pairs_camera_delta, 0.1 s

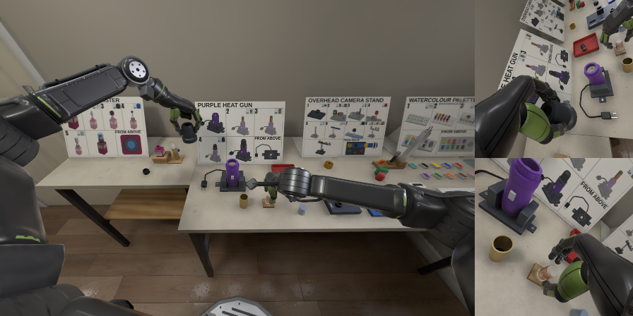R 121 138 589, 0 76 66, -3 -66 75, 40, tips 15 20 124, 24 75 125, 6 75 125, -10 40 66, -21 39 59. L -177 -101 573, 0 76 65, -89 29 -34, 35, tips 15 -21 124, 24 -70 125, 7 -72 125, -10 -43 55, -22 -42 51. Base. Camera 548, 0 -76 -66

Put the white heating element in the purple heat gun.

R: position x=+1 y=+5 z=+3 rotation rx=+0.1 ry=+0.0 rz=+0.0 grip=+2 thumb thumb_x=+0 thumb_y=-2 thumb_z=+0 index index_x=+0 index_y=-1 index_z=+0 middle middle_x=+0 middle_y=+1 middle_z=+0 ring ring_x=+0 ring_y=+0 ring_z=-1 little little_x=+0 little_y=+0 little_z=-1 | L: position x=+0 y=+0 z=+0 grip=-15 thumb thumb_x=+3 thumb_y=-32 thumb_z=-10 index index_x=-3 index_y=+14 index_z=-3 middle middle_x=-1 middle_y=+17 middle_z=-7 ring ring_x=+0 ring_y=+1 ring_z=+0 little little_x=+0 little_y=+0 little_z=+0 | base forward=+0 left=+0 turn_left=+0.0
